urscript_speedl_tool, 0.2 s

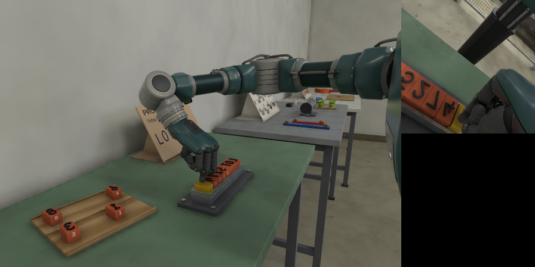R -1 261 600, -1 100 0, 89 1 -46, 0, tips 21 44 80, 18 46 124, 6 44 75, -10 40 67, -23 39 60. Camera 1227, 0 25 97, 100 1 0

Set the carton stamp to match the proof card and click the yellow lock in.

speedl(in_tool([0.001, -0.011, -0.110, 0.00, 0.00, 0.00]), a=5)
rq_move(255)
set_thumb([0.000, 0.000, 0.000])
set_index([0.000, 0.000, 0.000])
set_middle([0.000, 0.000, 0.000])
set_ring([0.000, 0.000, 0.000])
set_little([0.000, 0.000, 0.000])
